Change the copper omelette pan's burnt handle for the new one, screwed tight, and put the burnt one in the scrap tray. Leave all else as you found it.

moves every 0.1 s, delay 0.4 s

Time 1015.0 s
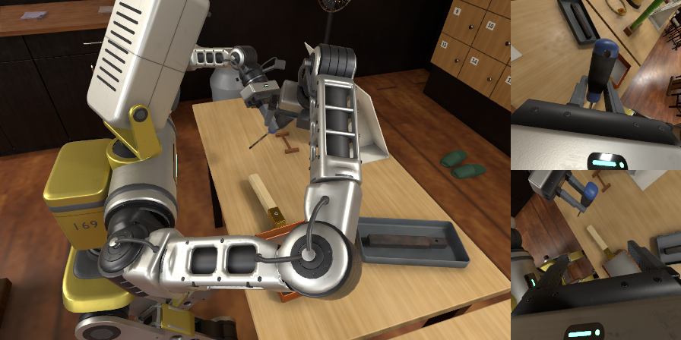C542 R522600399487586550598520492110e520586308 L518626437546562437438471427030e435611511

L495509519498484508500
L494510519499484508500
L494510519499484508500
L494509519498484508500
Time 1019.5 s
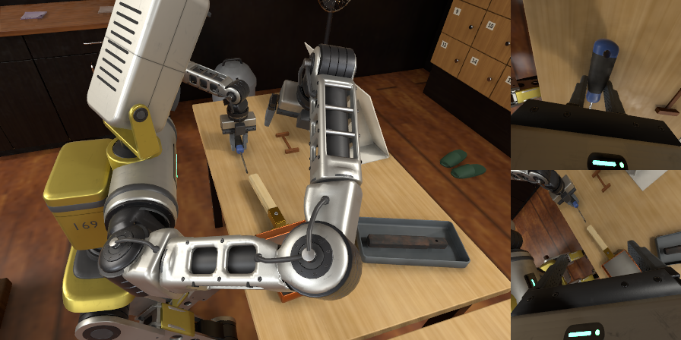C542 R522600399487586550598520492110e520586308 L487677480500600500598500522030e423613510

L500503500
L500502500
L500500500
hold
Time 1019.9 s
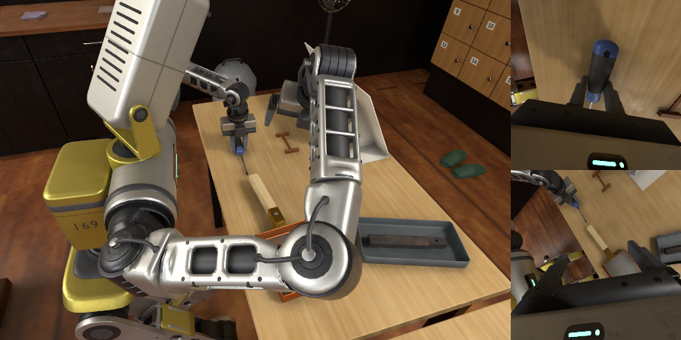C542 R522600399487586550598520492110e520586308 L487680480500600500598500522030e423613510

hold
hold
hold
hold
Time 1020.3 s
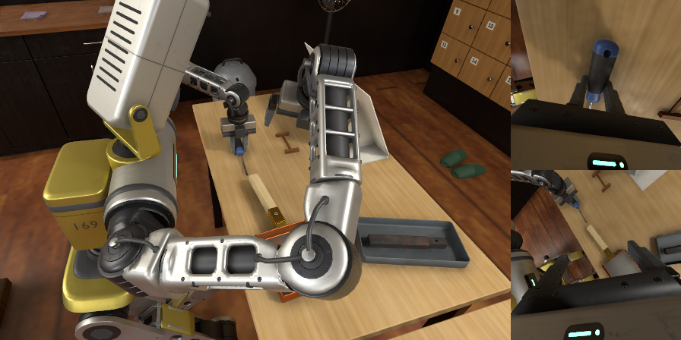C542 R522600399487586550598520492110e520586308 L487680480500600500598500522030e423613510

L500500500499500500514
L500500500499500500510
hold
hold
L500500500500500500516
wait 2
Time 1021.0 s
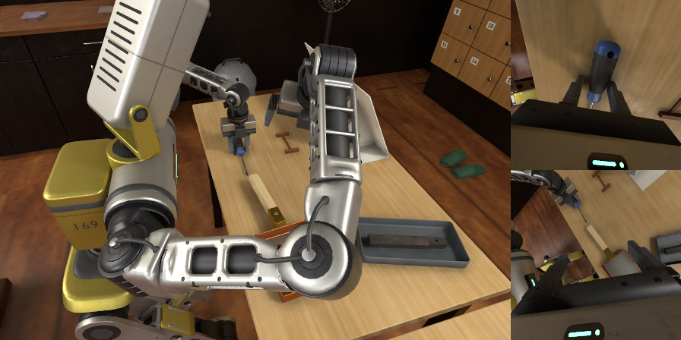C542 R522600399487586550598520492110e520586308 L487680480500600499598500521041e423613510

hold
L500497500500500500504
L500492500
L500484500500500500510
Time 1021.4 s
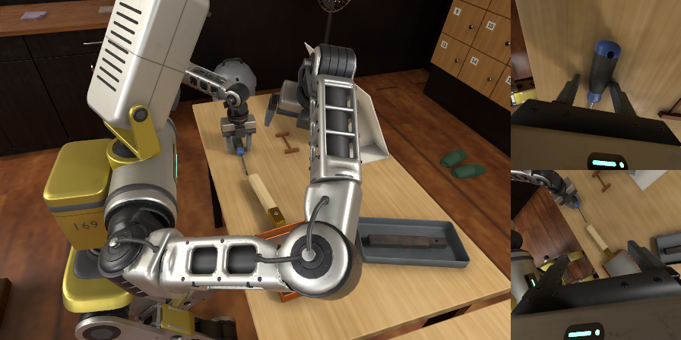C542 R522600399487586550598520492110e520586308 L487680480500600499598500521056e423613510

L500474500
L499465501501500500524
L499459503
L499456505500500500516
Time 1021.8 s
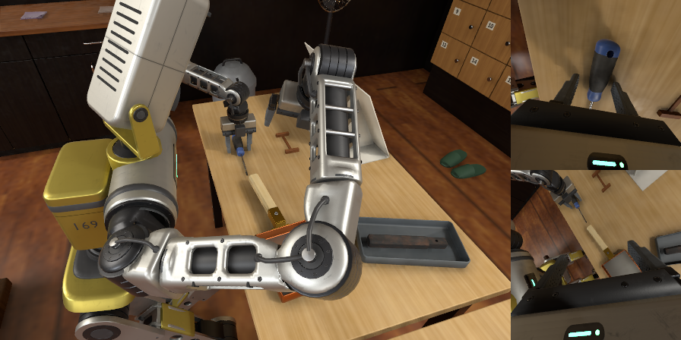C542 R522600399487586550598520492110e520586308 L487679480500600499598500521060e423613510

L499455506
L499458506
L499466504
L499476504
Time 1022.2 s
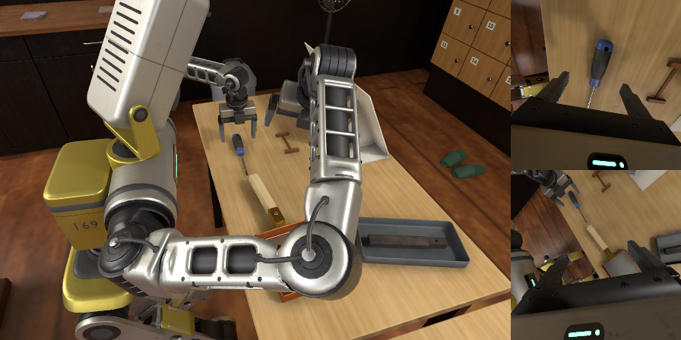C542 R522600399487586550598520492110e520586308 L487664480500600500598500521094e422612510

L499486503
L500493501
hold
hold
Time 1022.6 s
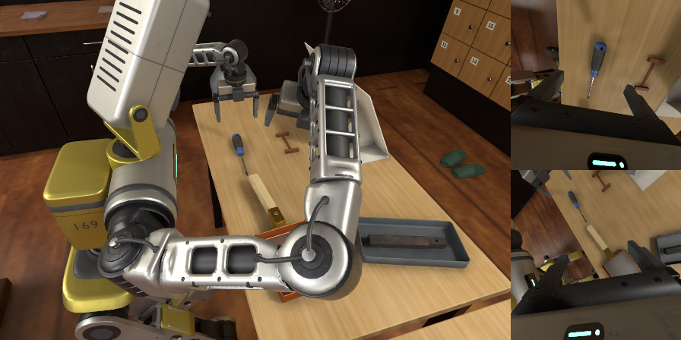C542 R522600399487586550598520492110e520586308 L487647482500600500598500521110e423611510

hold
hold
hold
hold
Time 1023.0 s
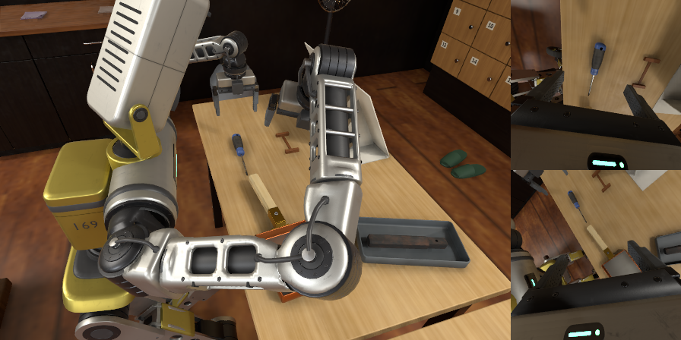C542 R522600399487586550598520492110e520586308 L486643483500600500598500521110e424611510

hold
hold
hold
hold
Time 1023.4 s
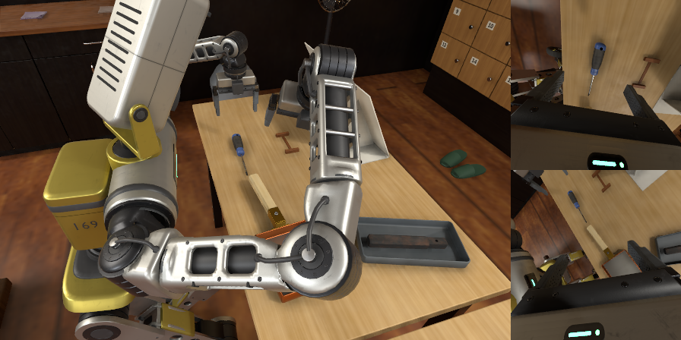C542 R522600399487586550598520492110e520586308 L486643483500600500598500521110e424611510

hold
hold
hold
hold
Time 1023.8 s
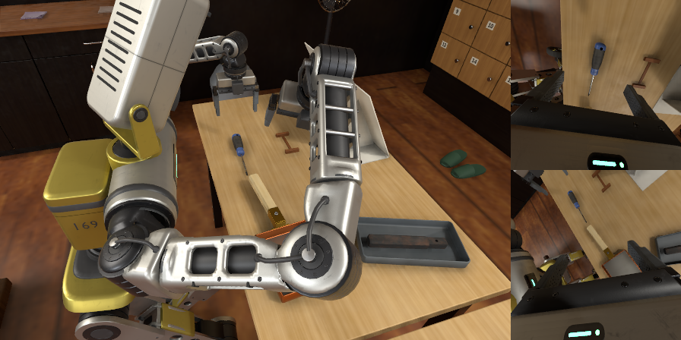C542 R522600399487586550598520492110e520586308 L486643483500600500598500521110e424611510

done
